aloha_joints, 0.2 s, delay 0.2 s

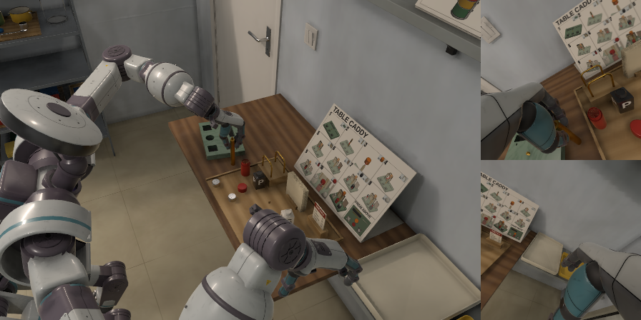R joints 112 74 -36 105 79 -97 24, 675 -497 337, 0 0 -100, 100 0 0, 119, tips 21 -13 152, 30 130 154, 6 130 155. L joints 137 64 -96 126 60 -82 79, 697 269 111, 0 0 -100, -96 -27 0, 10, tips 21 -41 154, 34 -71 155, 9 -71 155. Torso joints 277. Camera 386 -908 1122, 21 71 -67, 96 -28 0
[2.395, 1.125, -1.674, 2.195, 1.044, -1.438, 1.380, 0.08, 0.021, -0.041, 0.154, 0.034, -0.071, 0.155, 0.009, -0.071, 0.155, 1.957, 1.293, -0.636, 1.833, 1.377, -1.685, 0.422, 1.00, 0.021, -0.013, 0.152, 0.030, 0.130, 0.154, 0.006, 0.130, 0.155, 0.277]

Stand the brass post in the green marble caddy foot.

[2.404, 1.124, -1.664, 2.193, 1.059, -1.448, 1.373, 0.00, 0.023, -0.055, 0.150, 0.033, -0.065, 0.153, 0.009, -0.066, 0.152, 1.957, 1.294, -0.635, 1.833, 1.378, -1.684, 0.422, 1.00, 0.021, -0.013, 0.152, 0.030, 0.130, 0.154, 0.006, 0.130, 0.155, 0.277]
